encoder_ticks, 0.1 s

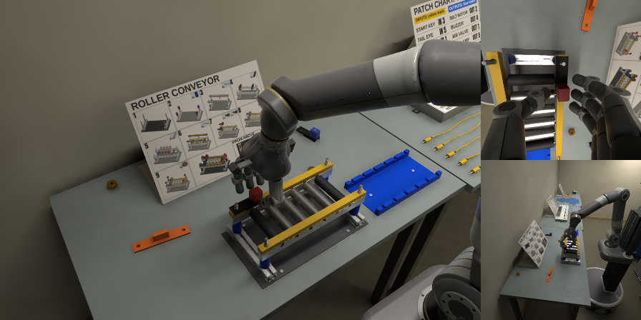R joints -5 4 15 118 -15 54 5, 507 166 952, 18 8 -98, 98 1 18, 37, tips 0 -31 176, 30 29 178, 0 29 178, -30 29 178. Torso joints 630. Base. Camera -20 523 1635, 64 -38 -67, -52 -85 -1
1986,2099,2219,3388,1878,2668,2109,37,0,-31,176,30,29,178,0,29,178,-30,29,178,630,0,0,2048

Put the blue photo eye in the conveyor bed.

1978,2113,2220,3331,1825,2774,2091,37,0,-31,176,30,29,178,0,29,178,-30,28,177,630,0,0,2048
